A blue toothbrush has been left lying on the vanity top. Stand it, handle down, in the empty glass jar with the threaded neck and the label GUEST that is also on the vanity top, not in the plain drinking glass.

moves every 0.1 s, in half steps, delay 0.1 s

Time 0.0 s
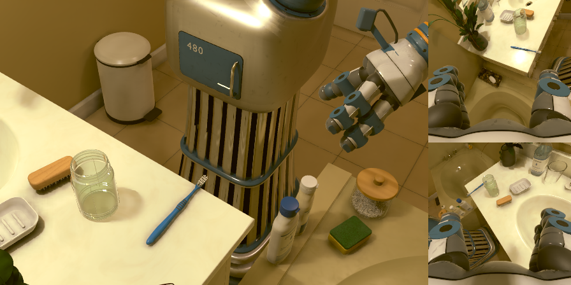C544 R404608453540557429409527470115t500428616i515570617m485570617e429529531 L551599371425564484508533594115t500572616i515429617m485429617e589516440

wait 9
L498502501i500501500m500501500
L494510505497508500500t500495500i500506500m500506500
L486520508492516499500t500488500i500512500m500512500
L480530510486522498500t500488500i500511500m500511500
L474536512485526497500t500490499i500511499m500511499
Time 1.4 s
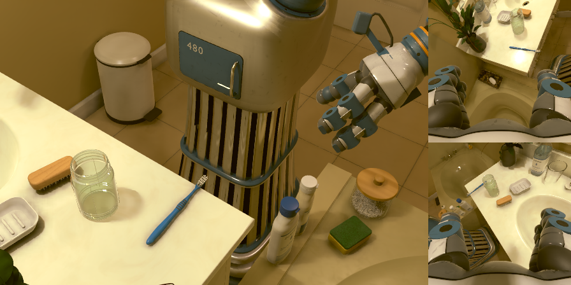C544 R404608453540557429409527470115t500428616i515570617m485570617e429529531 L549602372424564488516537592104t500565617i515438618m485438618e589518437

L471540515483530498500t500490499i500511499m500511499
L470540513483532498500t500489500i500511500m500511500
L473540513483532498500t500488498i500512497m500512497
L473538513482532496500t500488496i500512495m500512495
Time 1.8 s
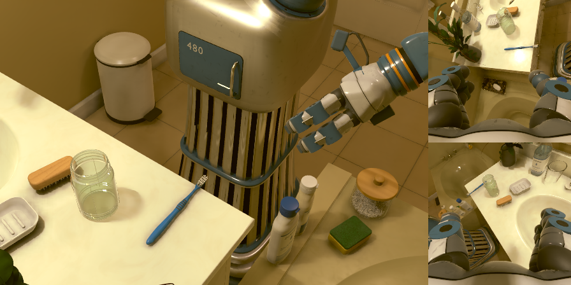C544 R404608453540557429409527470115t500428616i515570617m485570617e429529531 L541612375424564499539549578076t500551616i515452617m485452617e588523431

L473538513482532496500t500488494i500513493m500513493
L473538513483532498500t500487493i500513494m500513494
L473538513483532498500t500488495i500512496m500512496
L473538513483532498500t500489497i500512498m500512498
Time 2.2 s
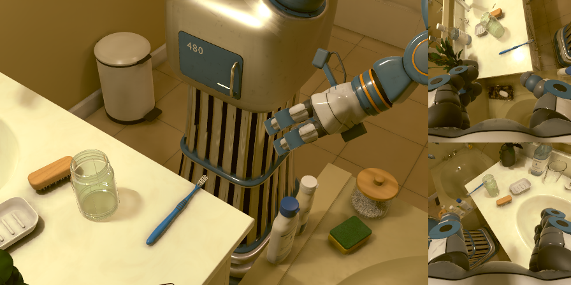C544 R404608453540557429409527470115t500428616i515570617m485570617e429529531 L536620377425566507556556562050t500538610i515465611m485465611e587528425

L473538513482532496500t500490499i500506499m500506499
L473538513482532496500t500494500i500505500m500505500
L473538513483530498500t500495500i500505500m500505500
L471540515483530498500t500497498i500503499m500503499
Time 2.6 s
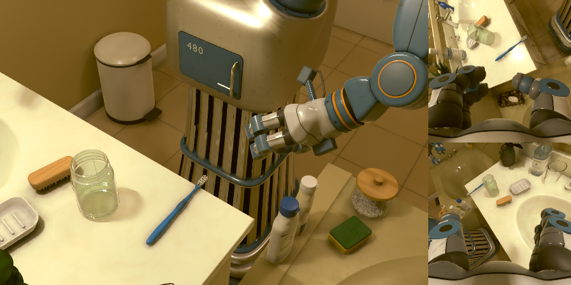C544 R404608453540557429409527470115t500428616i515570617m485570617e429529531 L530628380430569516569561538032t500528608i515473609m485473609e584533420

L471542515482532496500t500498500i500502500m500502500
L468542514482532496500t500497499i500502499m500502499
L467544516482532496500t500495498i500504499m500504499
L468546517483532498500t500499500i500501500m500501500
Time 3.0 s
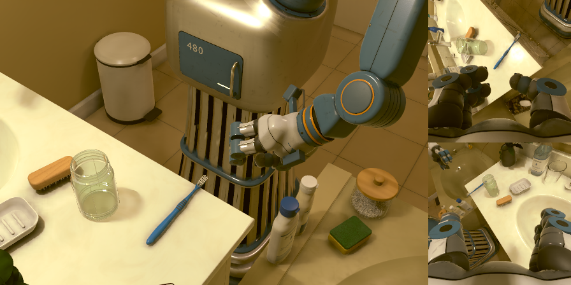C544 R404608453540557429409527470115t500428616i515570617m485570617e429529531 L522639384437574523577563508025t500524607i515476609m485476609e579539415

L468548517483532498500t500501501
R501498502 L466550518482530496500
L465552520482530496500
L463554521483532498500
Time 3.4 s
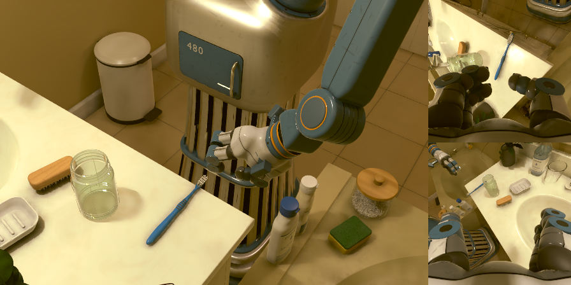C544 R404608453540557429409527470115t500428616i515570617m485570617e429529531 L515649387444578527578561485025t500524608i515477609m485477609e573546410

L462554519483532498500
L463554518483528498500
L471546517486522498500
L478534514490516497500
